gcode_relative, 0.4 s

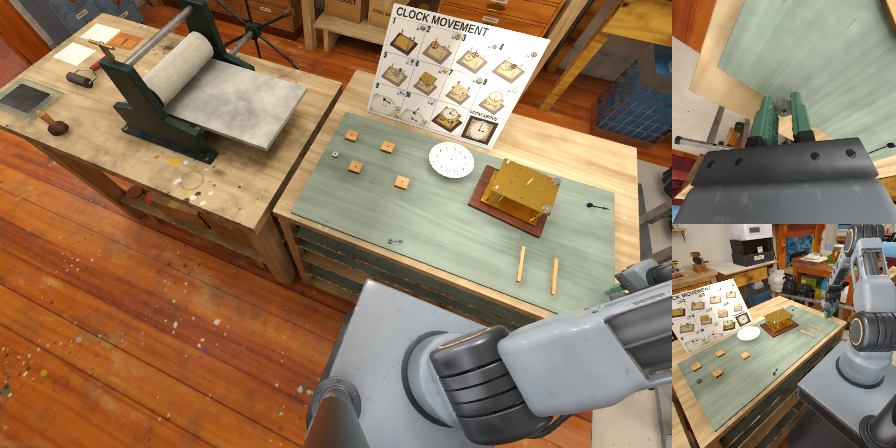R 391 -355 50, 0 0 -100, 63 78 0, 19. Base. Camera -3 190 729, 40 17 -90, 39 -92 0

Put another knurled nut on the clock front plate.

G91 G1 X34.8 Y35.9 Z23.8 A0.0 B0.0 C27.4 S0.0
